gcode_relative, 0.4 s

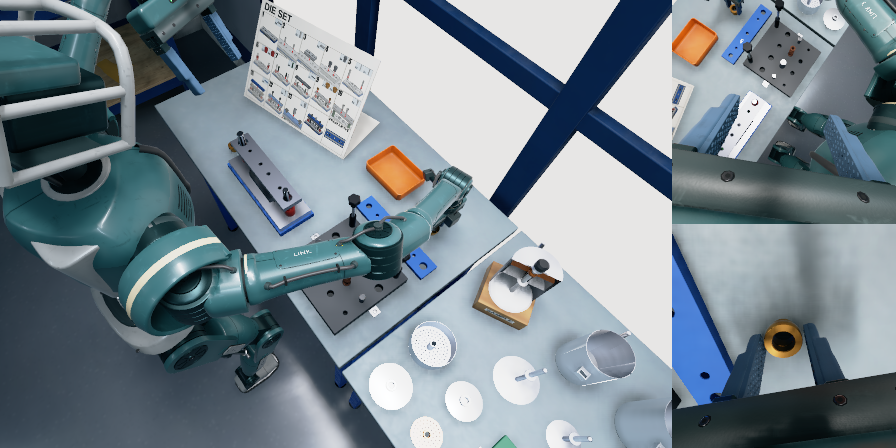R 608 -352 878, 1 1 -100, 99 -11 1, 38. L 285 -28 1376, 15 -50 -85, -96 -28 0, 82. Base. Camera 74 -529 1808, 33 34 -88, 73 -68 1

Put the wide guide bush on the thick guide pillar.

T1 G91 G1 X0.0 Y0.0 Z6.9 A0.0 B0.0 C0.0 S0.2
